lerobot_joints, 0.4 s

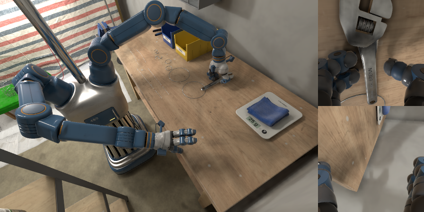R joints -6 82 40 65 132 3 161, 633 290 87, 48 82 -32, 16 28 95, 115, tips 0 -71 116, 15 71 117, -15 70 117. L joints 70 46 31 61 -29 56 138, 399 667 20, 21 0 -98, 98 0 21, 34, tips 0 29 108, 15 -28 109, -15 -28 109. Torso joints 166. Camera 825 170 642, -58 18 -80, 47 87 -14
{"right_j1.pos": -6.2, "right_j2.pos": 81.9, "right_j3.pos": 40.0, "right_j4.pos": 64.9, "right_j5.pos": 132.2, "right_j6.pos": 3.4, "right_j7.pos": 160.8, "right_grip.pos": 100, "right_thumb_x.pos": 0.0, "right_thumb_y.pos": -71.5, "right_thumb_z.pos": 115.7, "right_index_x.pos": 15.4, "right_index_y.pos": 70.6, "right_index_z.pos": 117.5, "right_middle_x.pos": -15.5, "right_middle_y.pos": 70.5, "right_middle_z.pos": 117.3, "left_j1.pos": 69.8, "left_j2.pos": 45.8, "left_j3.pos": 30.6, "left_j4.pos": 60.7, "left_j5.pos": -28.9, "left_j6.pos": 56.2, "left_j7.pos": 137.6, "left_grip.pos": 30, "left_thumb_x.pos": 0.0, "left_thumb_y.pos": 28.9, "left_thumb_z.pos": 108.0, "left_index_x.pos": 15.2, "left_index_y.pos": -27.5, "left_index_z.pos": 109.3, "left_middle_x.pos": -15.0, "left_middle_y.pos": -27.6, "left_middle_z.pos": 109.2, "t1.pos": 166.0}

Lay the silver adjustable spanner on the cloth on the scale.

{"right_j1.pos": -6.3, "right_j2.pos": 82.1, "right_j3.pos": 40.2, "right_j4.pos": 64.6, "right_j5.pos": 132.1, "right_j6.pos": 3.2, "right_j7.pos": 160.8, "right_grip.pos": 100, "right_thumb_x.pos": 0.0, "right_thumb_y.pos": -71.7, "right_thumb_z.pos": 116.0, "right_index_x.pos": 15.4, "right_index_y.pos": 70.7, "right_index_z.pos": 117.0, "right_middle_x.pos": -15.5, "right_middle_y.pos": 70.8, "right_middle_z.pos": 117.1, "left_j1.pos": 69.6, "left_j2.pos": 46.8, "left_j3.pos": 30.2, "left_j4.pos": 60.1, "left_j5.pos": -29.0, "left_j6.pos": 55.9, "left_j7.pos": 137.5, "left_grip.pos": 30, "left_thumb_x.pos": 0.0, "left_thumb_y.pos": 28.7, "left_thumb_z.pos": 108.3, "left_index_x.pos": 15.2, "left_index_y.pos": -27.4, "left_index_z.pos": 109.3, "left_middle_x.pos": -15.0, "left_middle_y.pos": -27.1, "left_middle_z.pos": 109.3, "t1.pos": 165.9}
